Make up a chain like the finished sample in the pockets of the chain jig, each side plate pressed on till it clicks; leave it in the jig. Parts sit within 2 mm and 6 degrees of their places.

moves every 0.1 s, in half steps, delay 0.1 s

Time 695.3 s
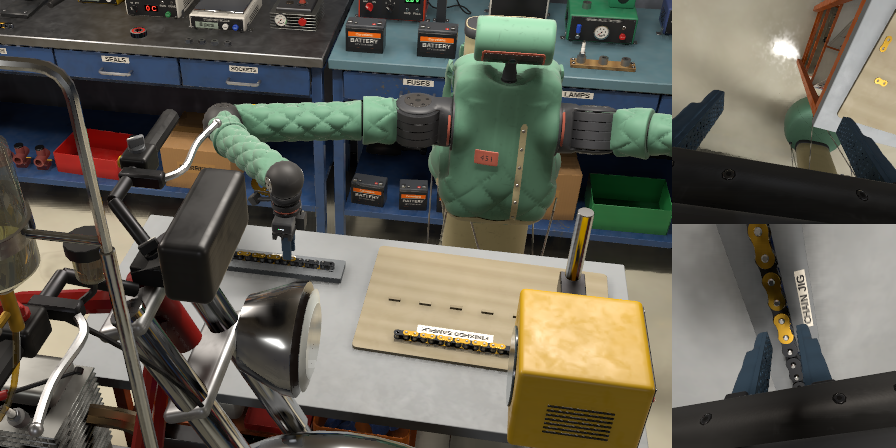C537 R466824645501600500518500598025e416797759 L699770602499600499401499513110e783770679

R598488479e508492419
R598494479
R598496482
R600496482
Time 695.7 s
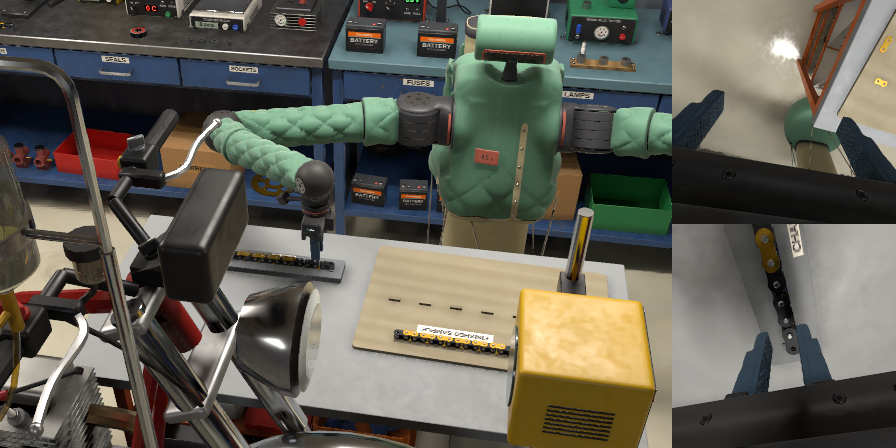C537 R486823641500600500519500598025e417796746 L700771602499600499401499513110e783769679

R598496480
R600496480e524494406
R598498480500502498500e528492408
R600496480e532492405
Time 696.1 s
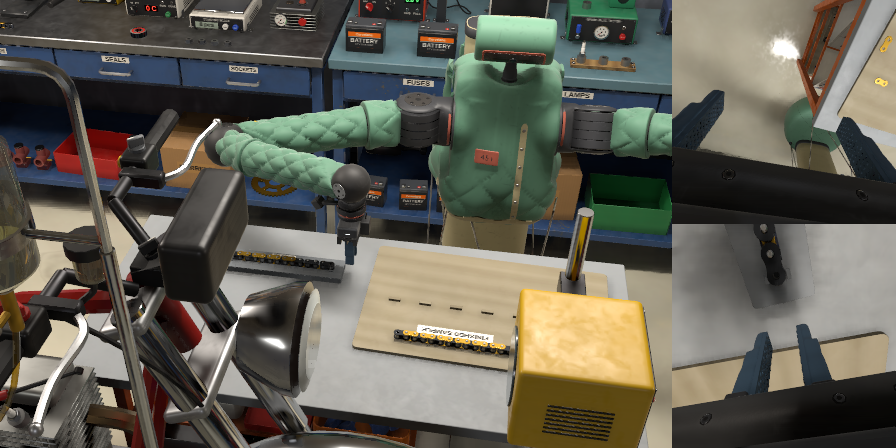C537 R506822637500600500519500598025e421795729 L700771602499600499401499513110e783769679

R598496480
R600496482500500500500
R595498483
R598496480
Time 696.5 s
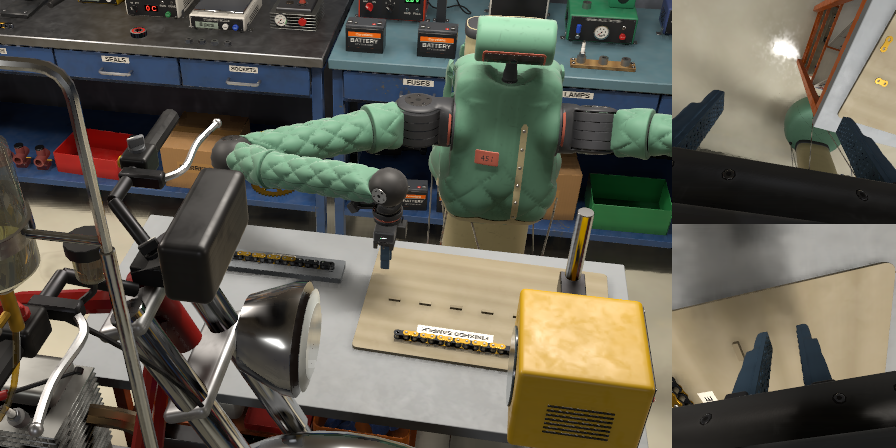C537 R527822632500600500520500598025e428794710 L700771602499600499401499513110e783770679

R596496481e551492408
R598498480500502498500e558490406
R598496480
R596498479
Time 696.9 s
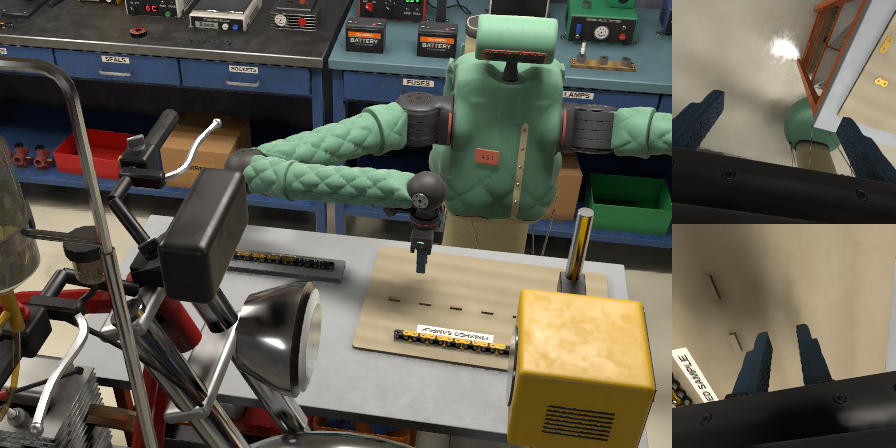C537 R547822628501600501521499598025e438792691 L700771602499600499401499513110e783769679

R598496479
R596496481
R595498483498502500500e575492422
R596498481e580490423
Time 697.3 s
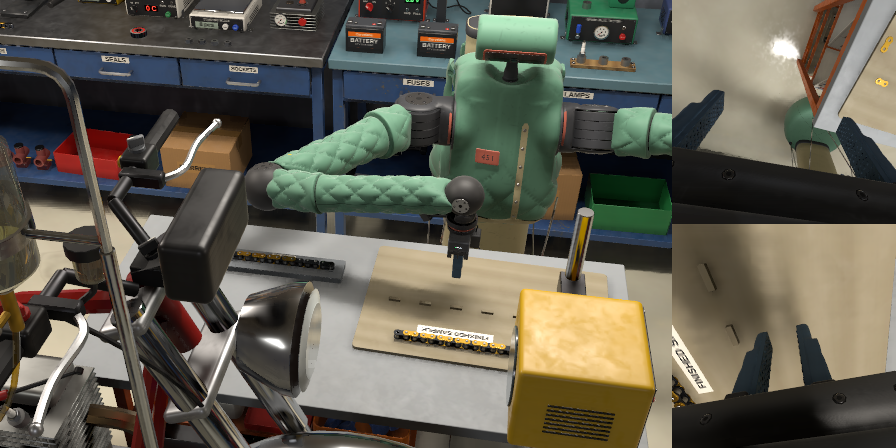C537 R568822623501600501521499598025e452791673 L700771602499600499401499513110e783769679

R596496481e582492426
R598494480e583496430
R596498481e582498437
R596496481
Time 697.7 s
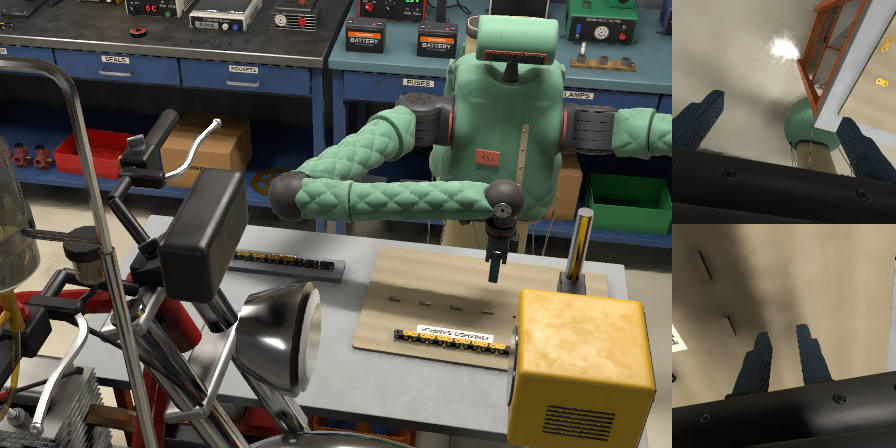C537 R589822619500600500522500598025e468788659 L700771602499600499401499513110e783769679

R596496481
R596498483500502498500
R598498482
R596498483
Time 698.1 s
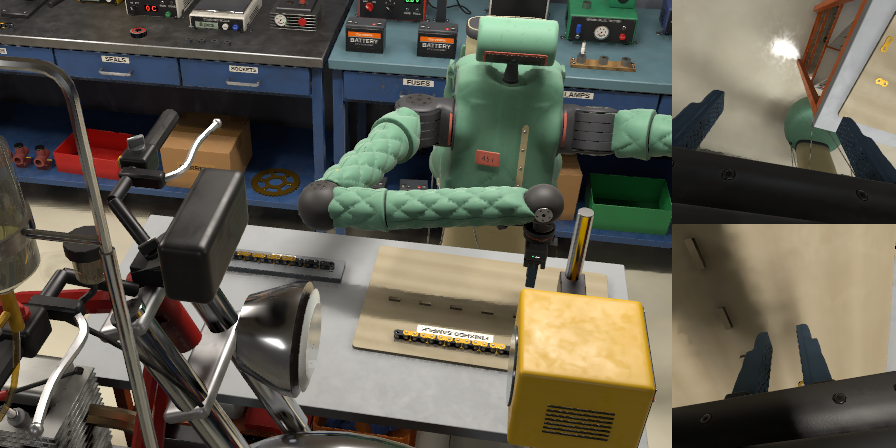C537 R609822614501600500523499597025e486786647 L700771602499600499401499513110e783769679

R594496481
R592498482
R580516484
R561536489
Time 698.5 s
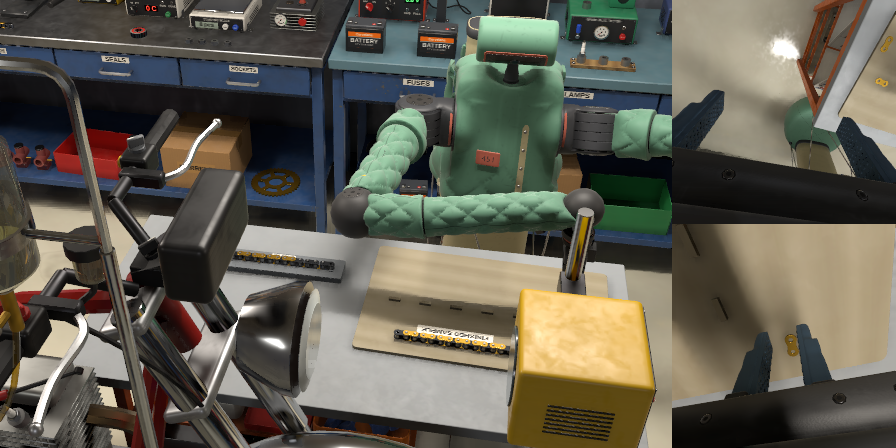C537 R629822610501600500522499597025e505785638 L700771602499600499401499513110e783769679

R543540492
R528528495
R512512500498502500500
hold
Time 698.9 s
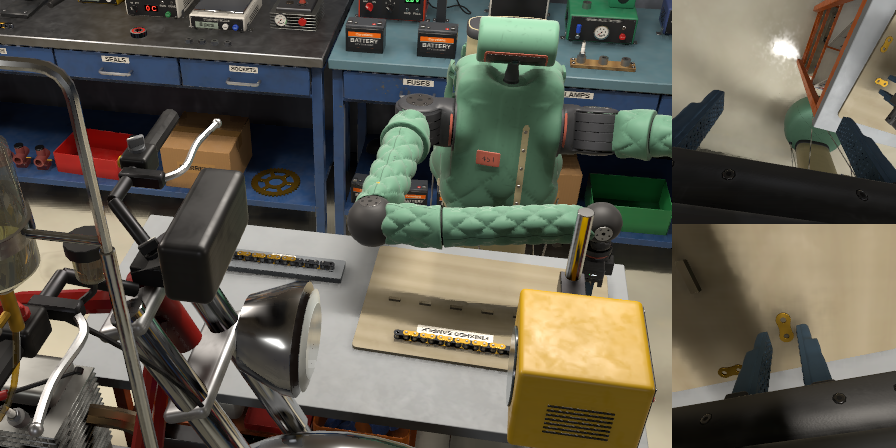C537 R638830608501600500523500597025e515789635 L700771602499600499401499513110e783769679

hold
hold
hold
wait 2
R496498503
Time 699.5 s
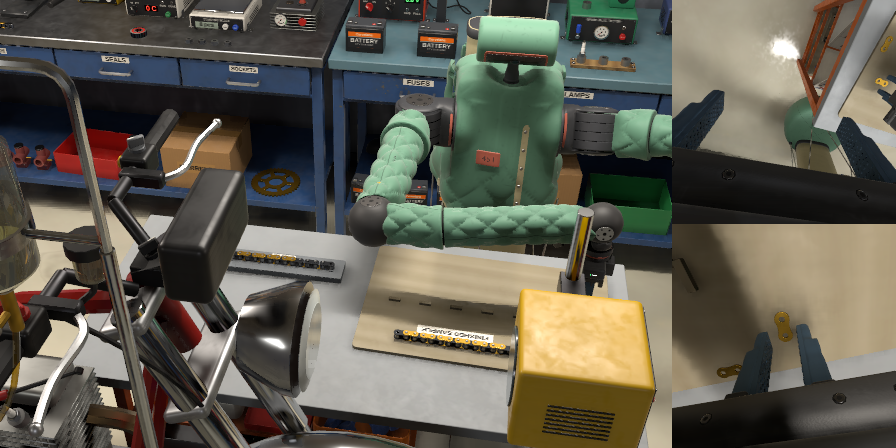C537 R638830608500600500523500597025e515789635 L700771602499600499401499513110e783769679

hold
hold
hold
R498500502
R498504502500502500500
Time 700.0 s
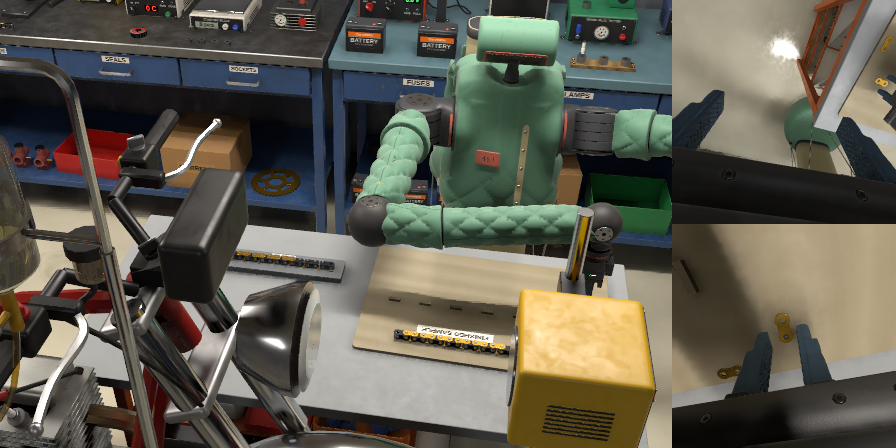C537 R638830608500600500523500597025e515789635 L700771602499600499401499513110e783769679

R496506503
R496508503500504500500
R498508502
R500510502500504500500
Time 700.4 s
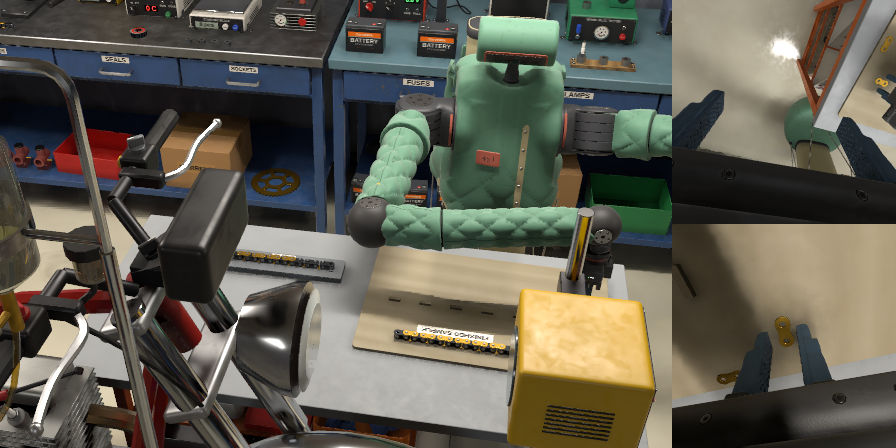C537 R638832609500600500525500597025e515790635 L700771602499600499401499513110e783769679

R500508502
R498508502
R498506502
hold
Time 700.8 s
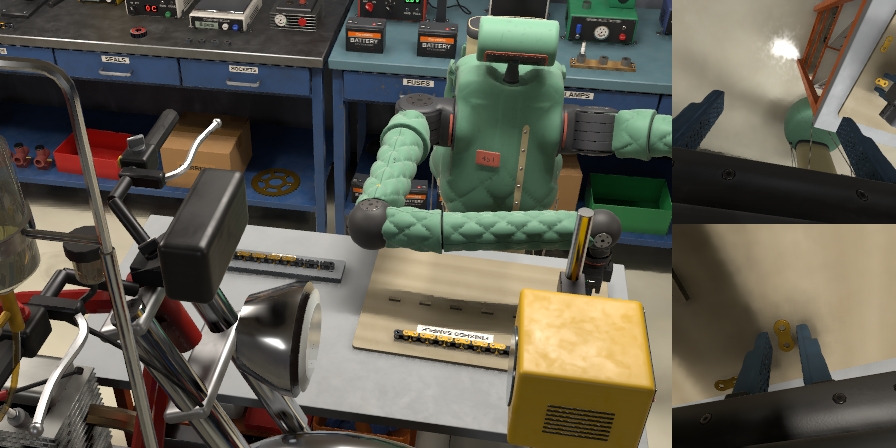C537 R638834608500600500527500596025e515791635 L700771602499600499401499513110e783769679

R498498502
R498498502
R498500502
R498500502
R498500502
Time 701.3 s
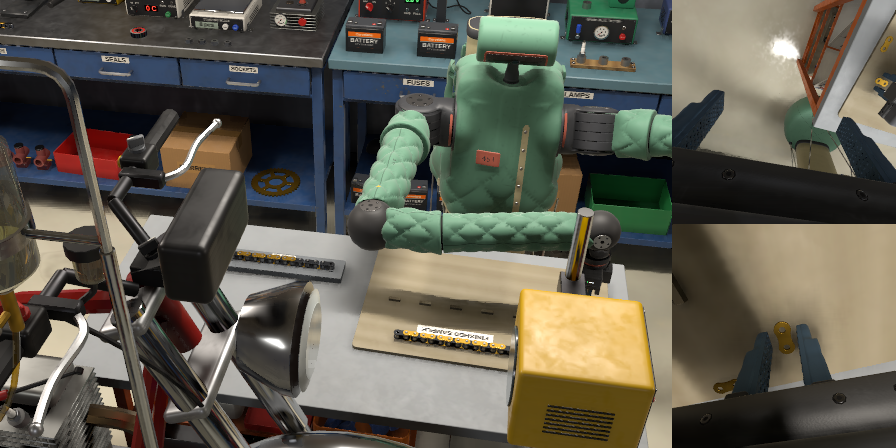C537 R638835608500600500527500596025e515792635 L700771602499600499401499513110e783769679

hold
R498498502
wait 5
R498498502500500500475
hold
hold
hold
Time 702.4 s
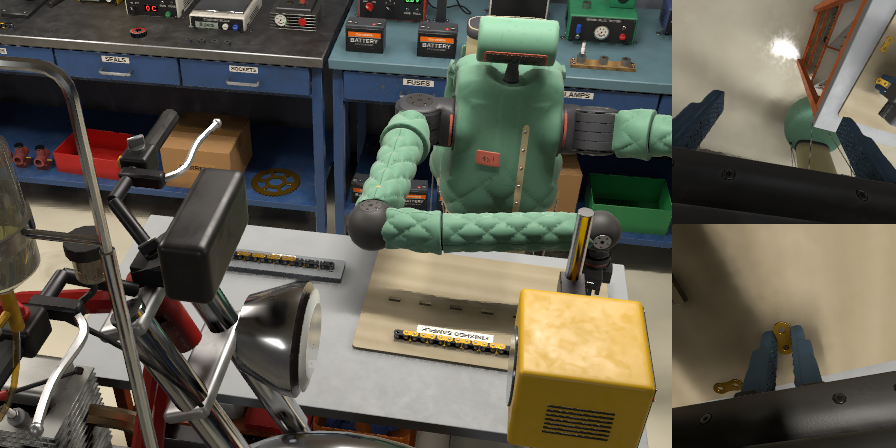C537 R638835608500600500527500596015e515792635 L700771602499600499401499513110e783769679

hold
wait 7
R498478502
R494456503
R475434507
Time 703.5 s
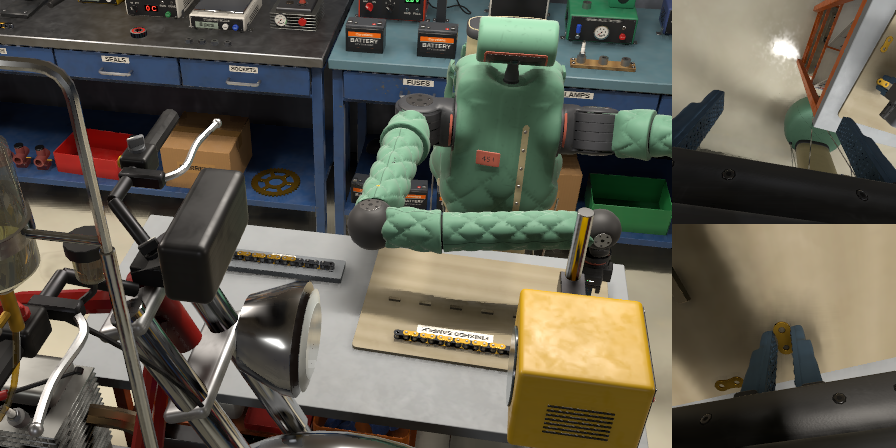C537 R638832608500600500527500596015e515791635 L700771602499600499401499513110e783769679

R448432513500498500500
R420450518
R402480522
R398498522502498500500
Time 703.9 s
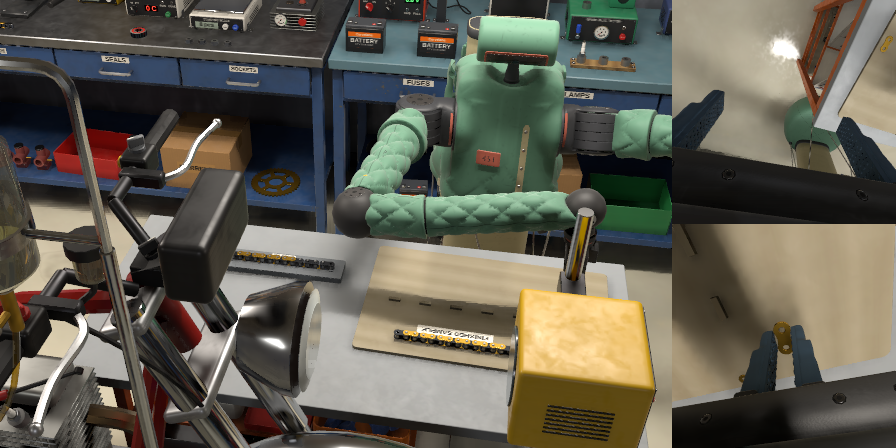C537 R628822610501600500526500597015e506785638 L700771602499600499401499513110e783769679

R398500522
R399498524
R399498526
R399498526500498500500
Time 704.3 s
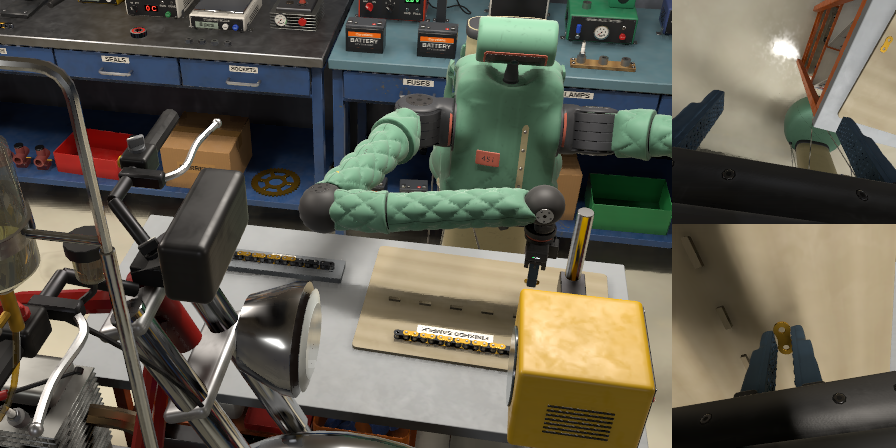C537 R605822615501600500525500597015e487788646 L700771602499600499401499513110e783769679

R399498524
R398498522e423508556
R398498522
R401498524500498500500
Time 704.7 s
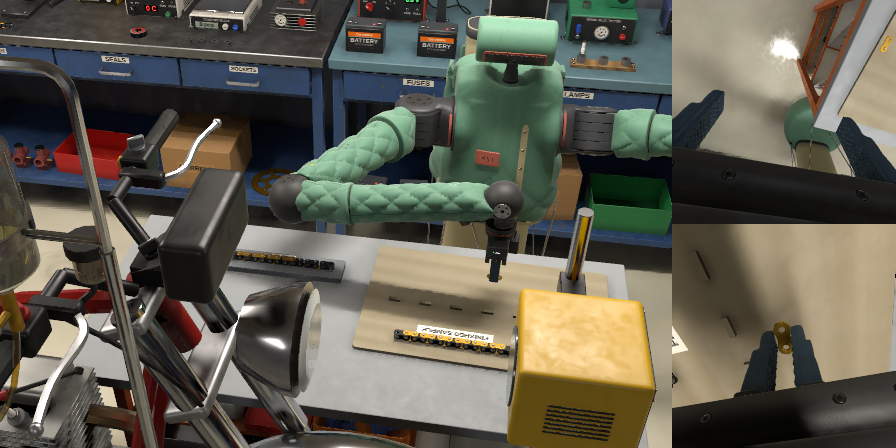C537 R584822620501600500524500597015e468789658 L700771602499600499401499513110e783769679

R401498524
R401498526500498502500
R401498526
R401498526500498500500e436508576
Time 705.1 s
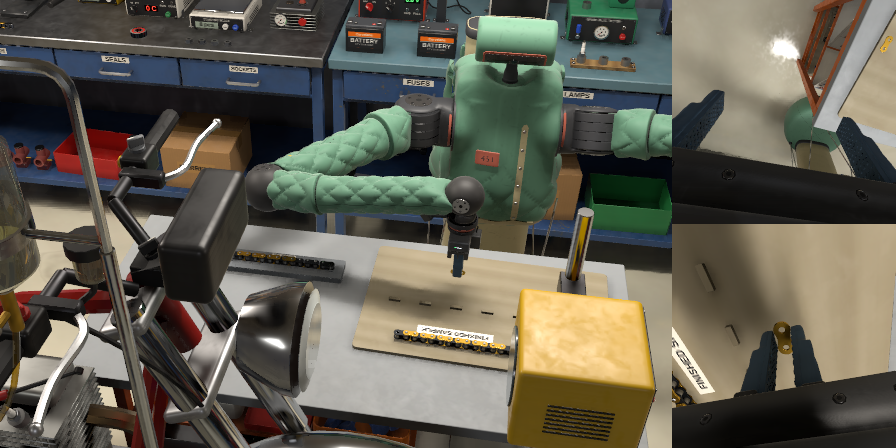C537 R563822624501600500522500597015e452792673 L700770602499600499401499513110e783770679

R401496524e439506580
R399496524500498500500e443508581
R399496524e447512580
R399496524e452510582
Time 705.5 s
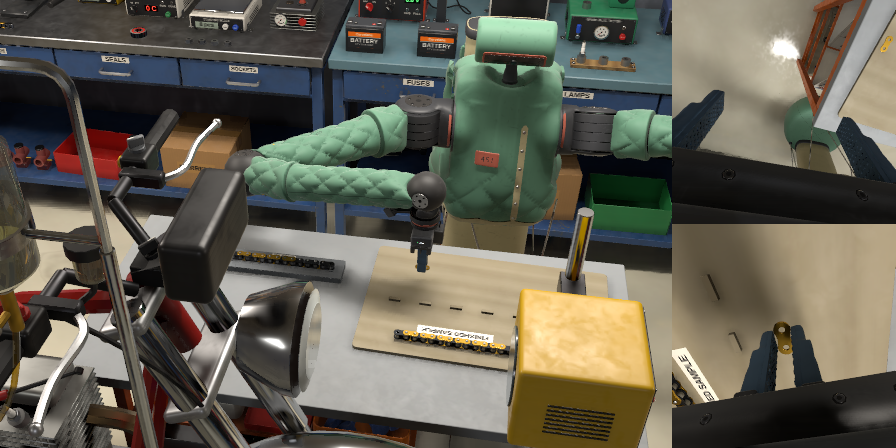C537 R543822629501600500521500598015e438793691 L700771602499600499401499513110e783770679

R401496524500498500500e456508583
R399500524e460512584
R399496524e464510584
R399496524500498502500e468508581
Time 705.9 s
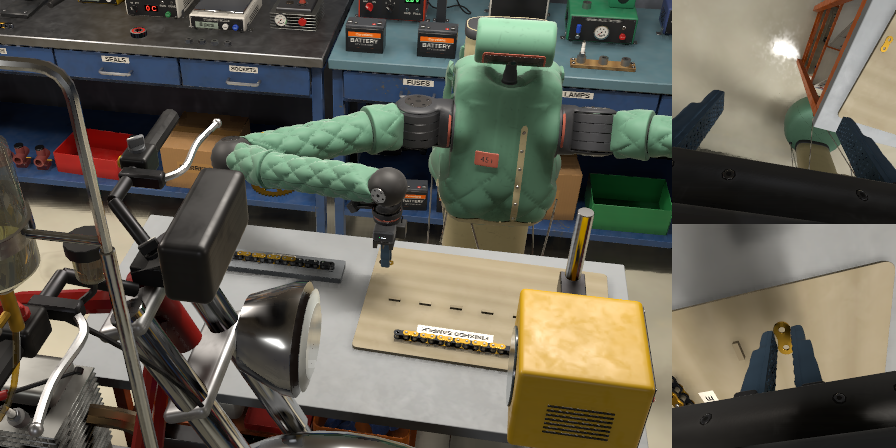C537 R524822633501600500520500598015e427794710 L700771602499600499401499513110e783770679

R401498524e472504580
R401502524
R401500524500498500500
R399498524
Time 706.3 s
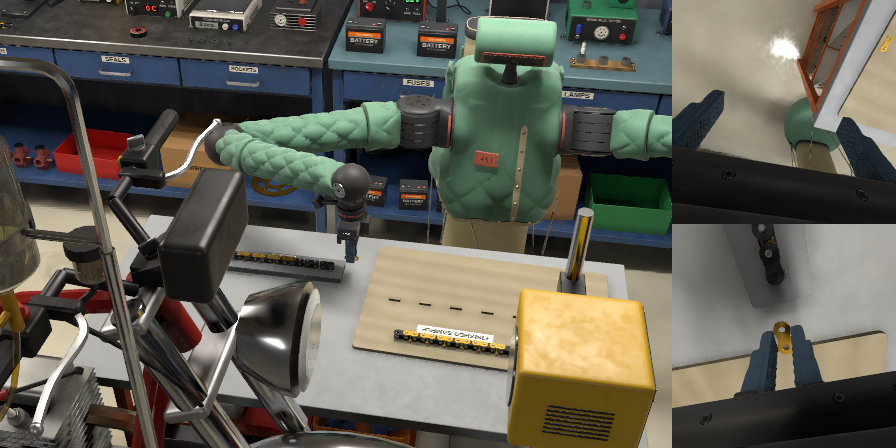C537 R504822638501600500519500598015e421796729 L700771602499600499401499513110e783770679

R403500523
R412508522
R426514517500498502500
R446516514e496500535
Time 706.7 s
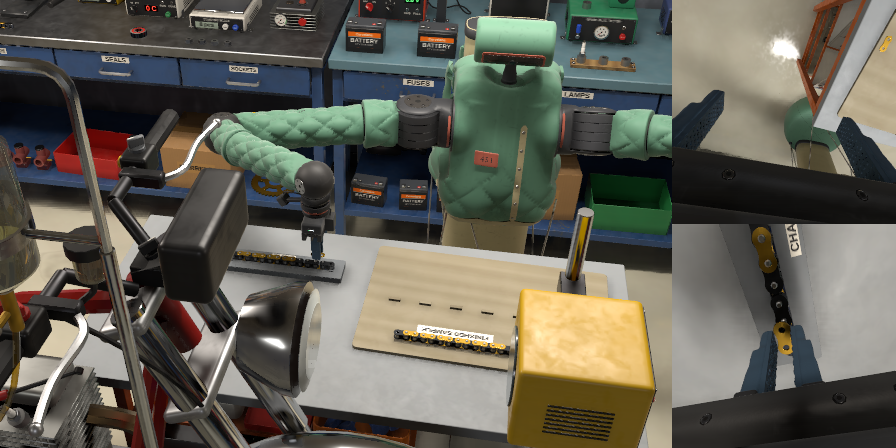C537 R481824643501600500518500598015e417797746 L700770602499600499401499513110e783770679

R465512508
R483506505
hold
hold
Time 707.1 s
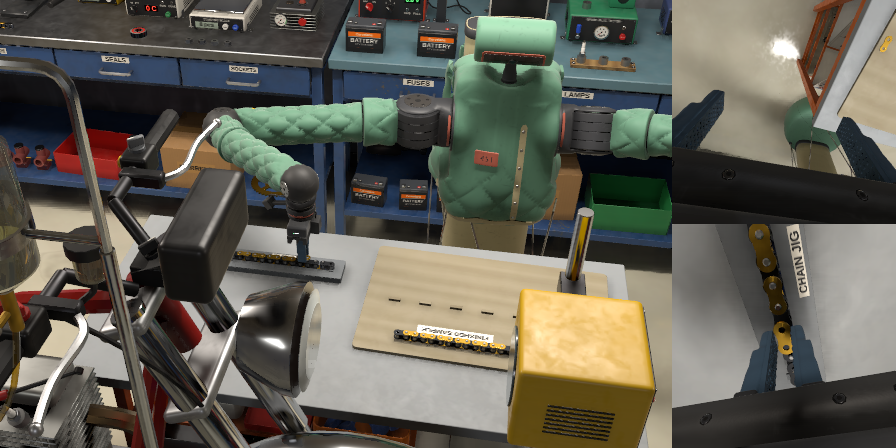C537 R474827644501600500518499598015e416798753 L700770602499600499401499513110e783770679

hold
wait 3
R505496503
hold
hold
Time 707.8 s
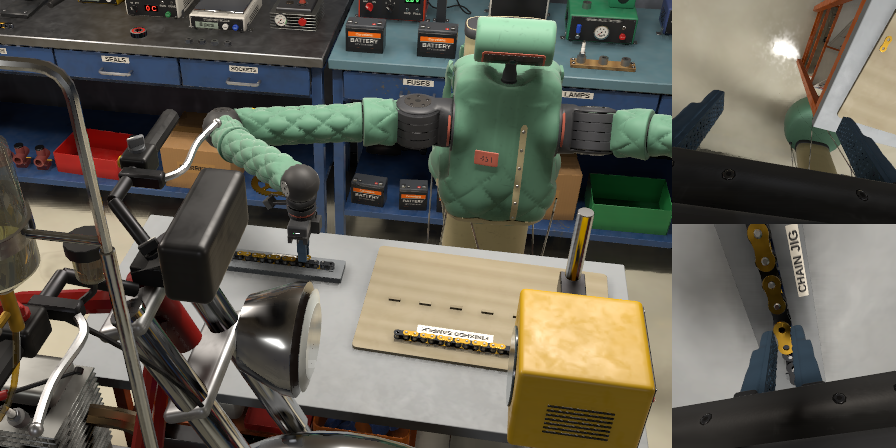C537 R475827644501600500518499598015e416798753 L700770602499600499401499513110e783770679

hold
R500500502
R500502502500498500500
R500504502
R500504502
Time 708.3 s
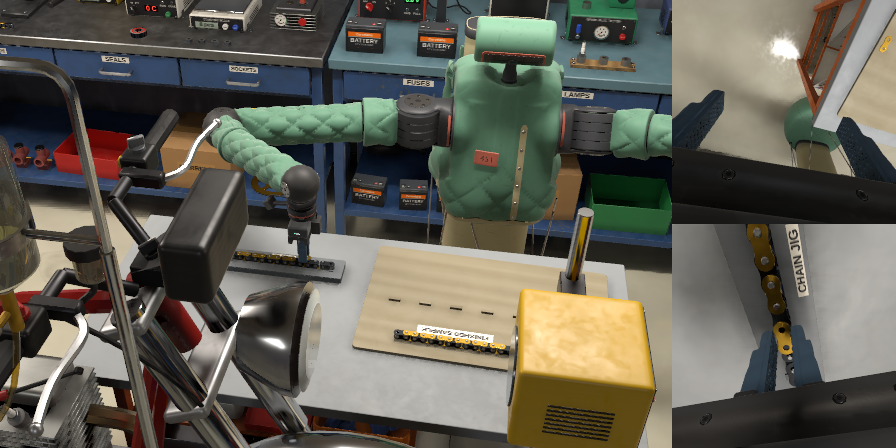C537 R475827644501600501517499599015e416798753 L700770602499600499401499513110e783770679

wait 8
R500498502
hold
R500500502
hold
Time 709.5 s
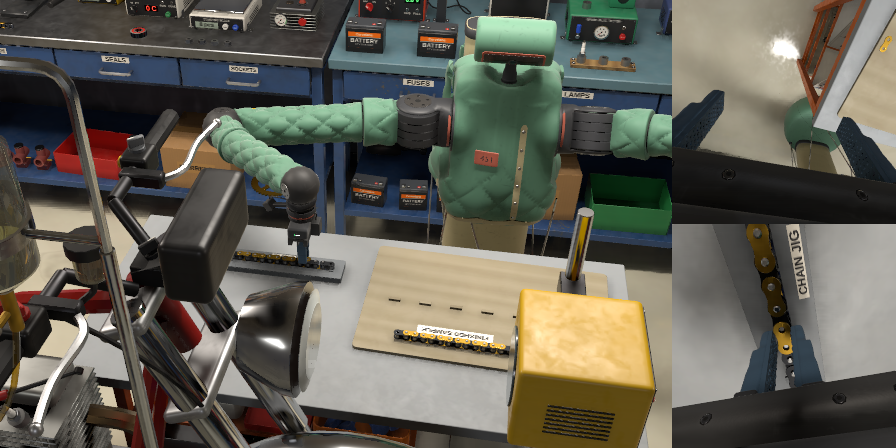C537 R475828644501600501517499599015e416798753 L700770602499600499401499513110e783770679

R502500502
hold
R500500502
R500500502
hold
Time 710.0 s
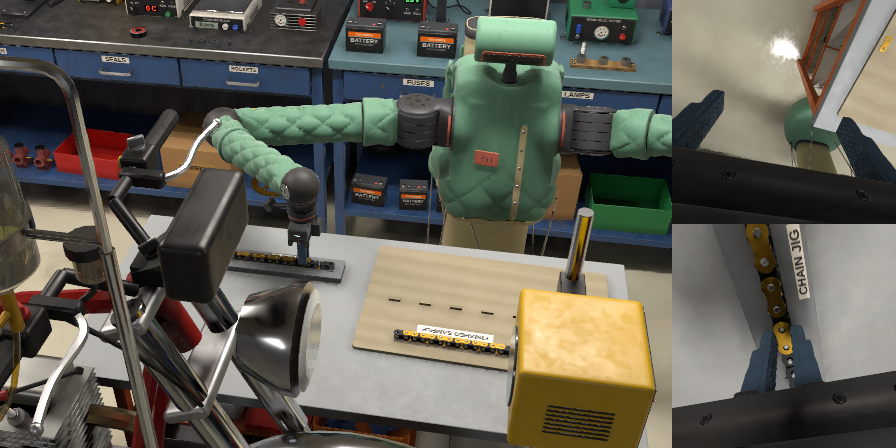C537 R475829644500600501517499599015e416798753 L700770602499600499401499513110e783770679

R502500502
hold
R500500502
hold
hold
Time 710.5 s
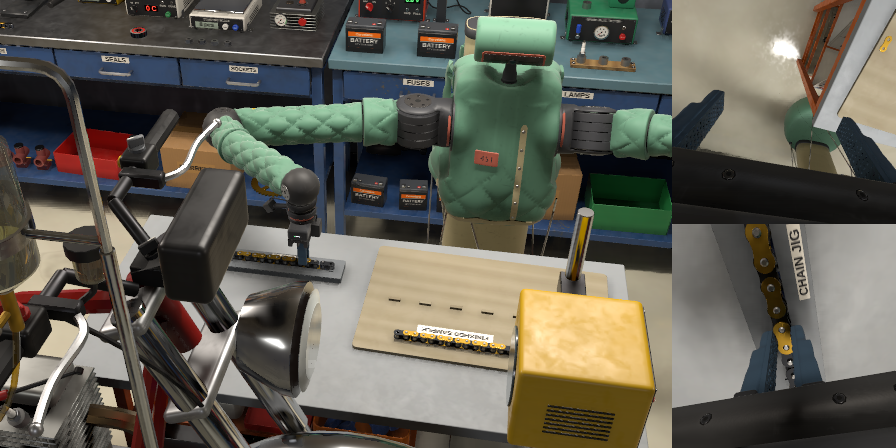C537 R475829644500600500517499599015e416798754 L700770602499600499401499513110e783770679

R502502502
R502502502
R502504502
R502506502
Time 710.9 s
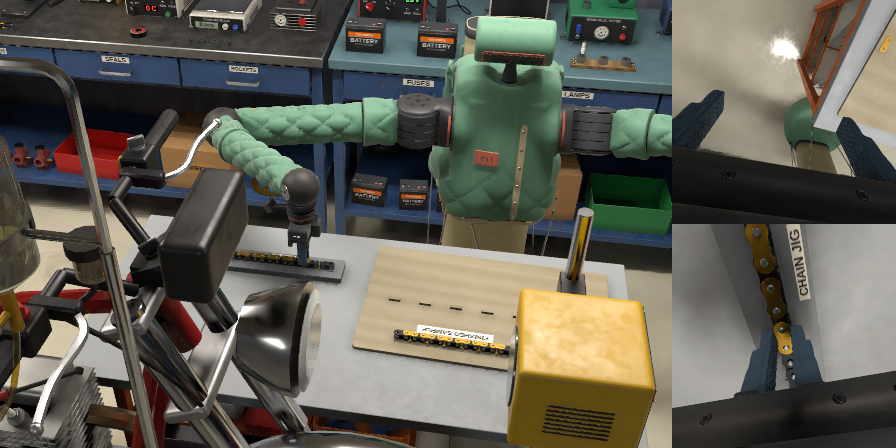C537 R475829644500600500517500599015e416798754 L700770602499600499401499513110e783770679

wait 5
R502504502
R502502502
R502500502
R500498502
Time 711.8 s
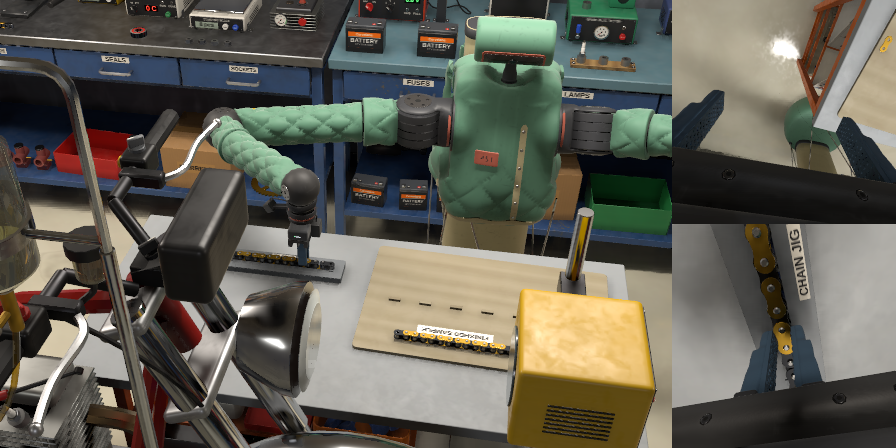C537 R475829644500600500517499599015e416798753 L700770602499600499401499513110e783770679

R500496502
hold
R502494502
hold
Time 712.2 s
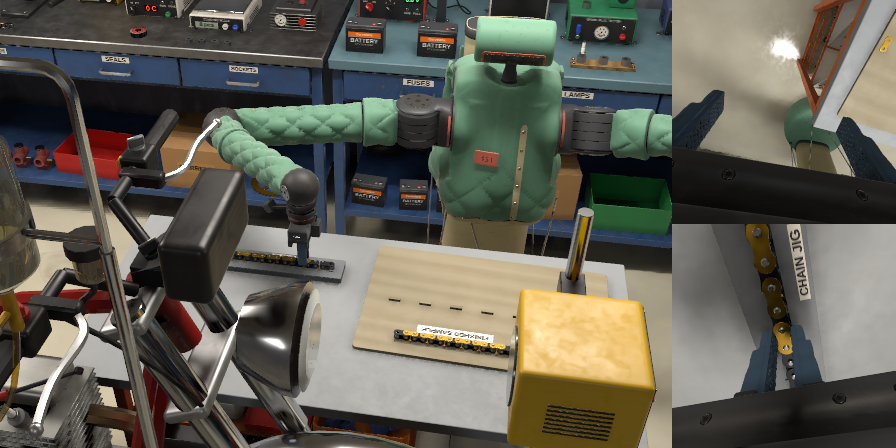C537 R475829644501600501517499599015e416798753 L700770602499600499401499513110e783770679

hold
hold
hold
R500498502
R500500502
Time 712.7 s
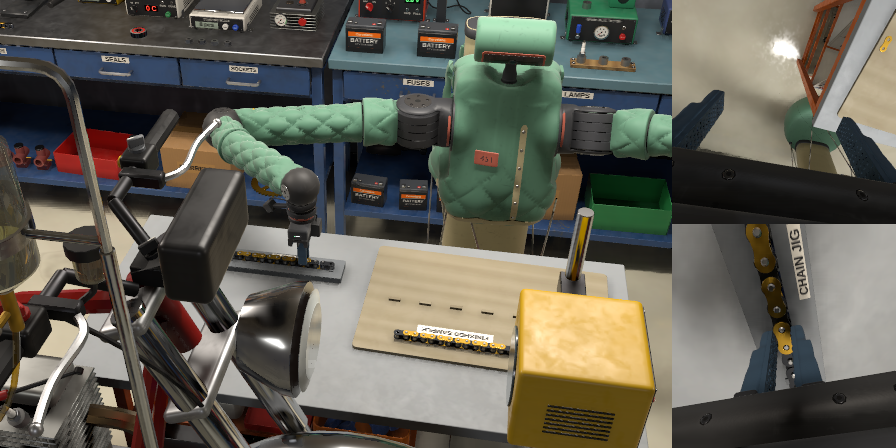C537 R475829644501600501517499599015e416798753 L700770602499600499401499513110e783770679

hold
R502500502
hold
hold
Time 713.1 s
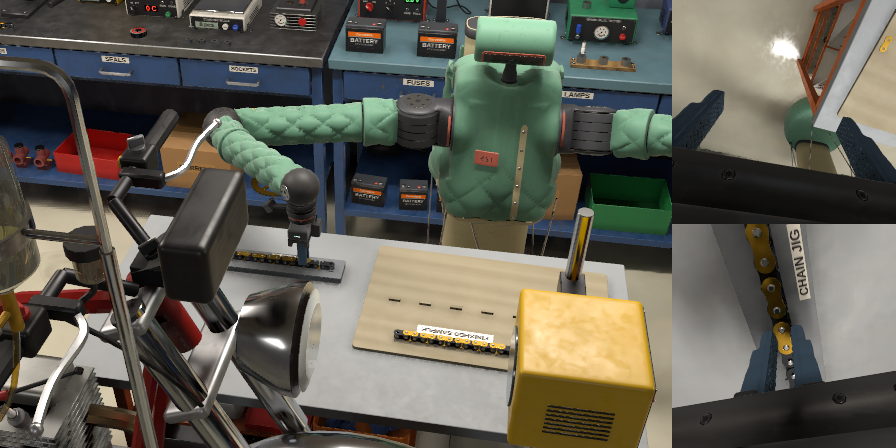C537 R475829644500600500517499599015e416798754 L700770602499600499401499513110e783770679

hold
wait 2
R500496502
R500494502
R502492502
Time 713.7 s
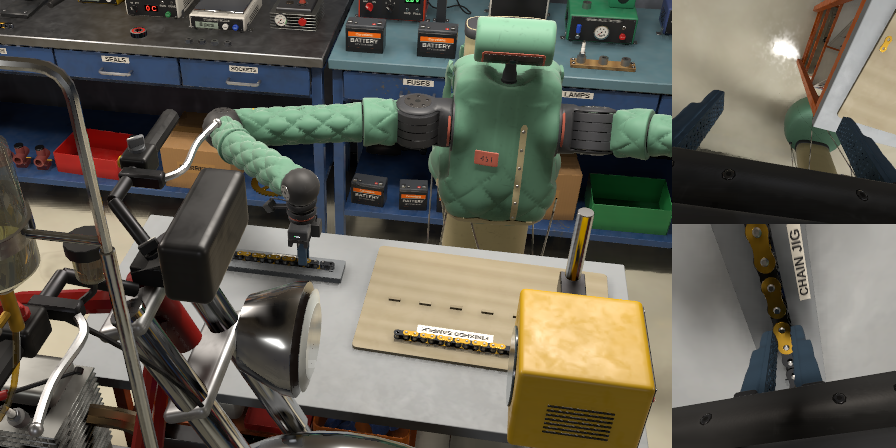C537 R475829644500600501517499599015e416798753 L700770602499600499401499513110e783770679

R502490502
R500490502
R500492502
hold
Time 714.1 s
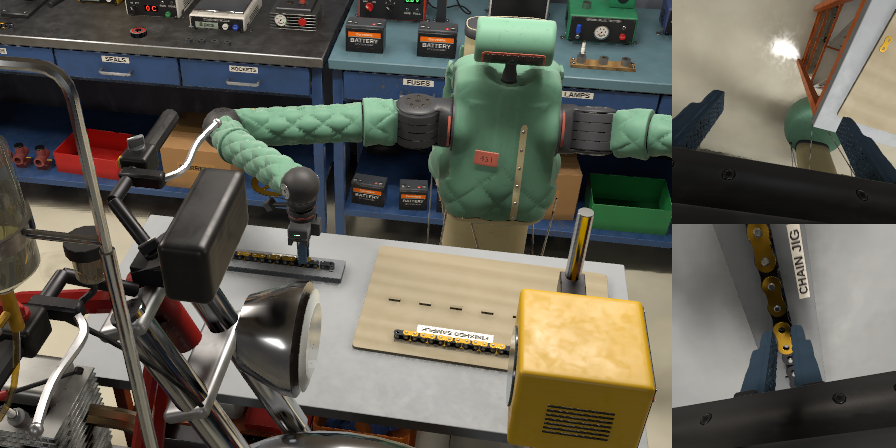C537 R475828644501600501517499599015e416798753 L700770602499600499401499513110e783770679

hold
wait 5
R503496504
hold
hold
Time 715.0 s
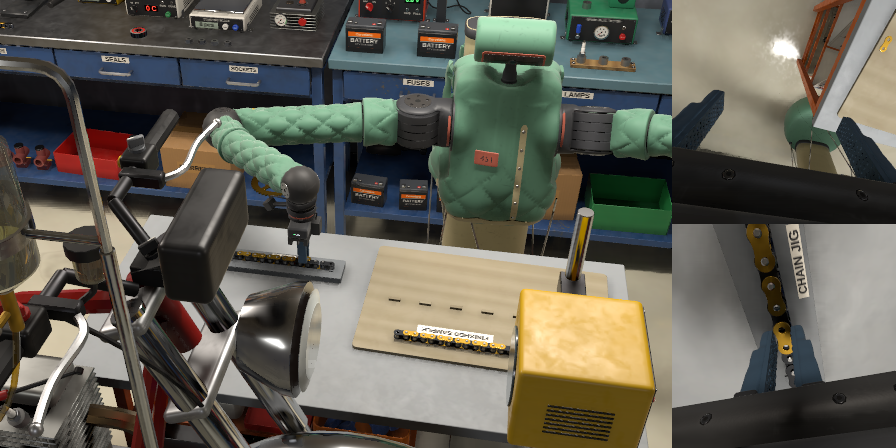C537 R475828644501600501517499599015e416798753 L700770602499600499401499513110e783770679

R500498502
hold
R500500502
hold
R502500502
hold
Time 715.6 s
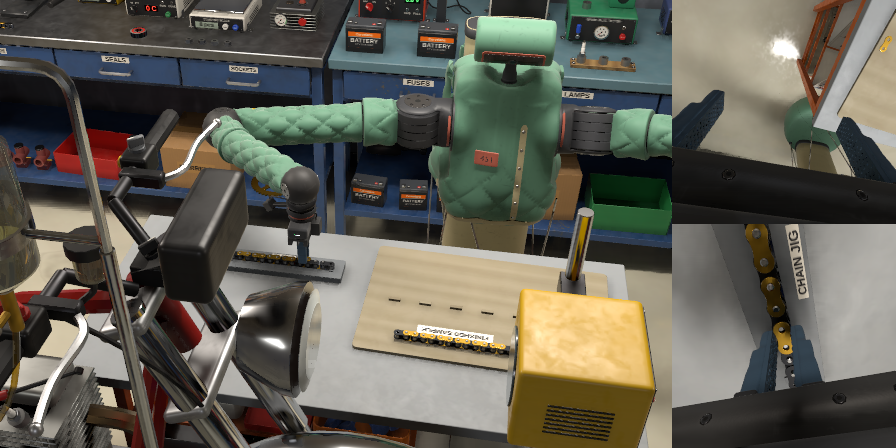C537 R475828644501600501517499599015e416798754 L700770602499600499401499513110e783770679

R500500502
hold
R500500502
hold
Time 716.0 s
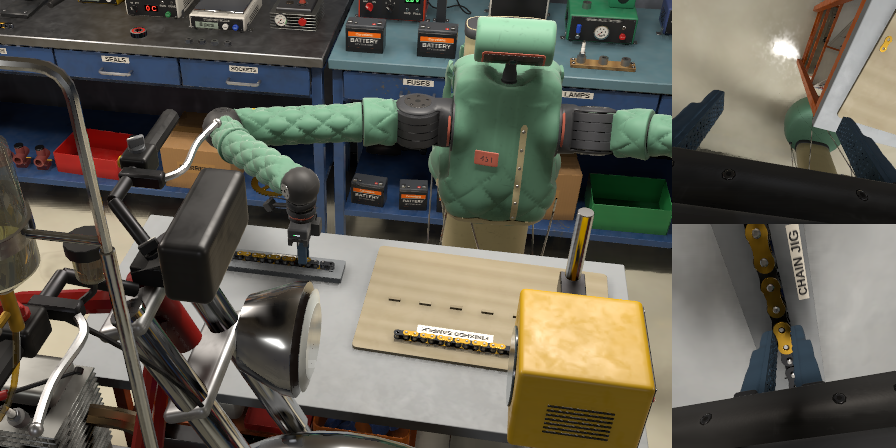C537 R475829644501600500517499599015e416798754 L700770602499600499401499513110e783770679

R502500502
R502500502
hold
R500500502
hold
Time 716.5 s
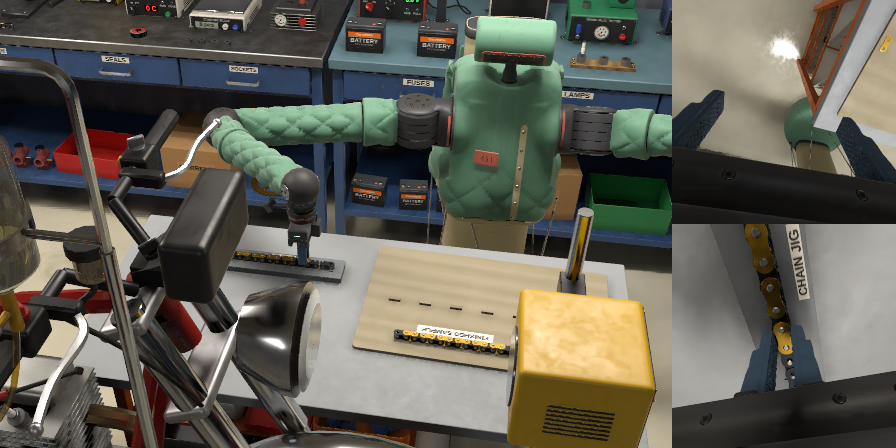C537 R475829644500600500517499599015e416798754 L700770602499600499401499513110e783770679

hold
hold
hold
hold
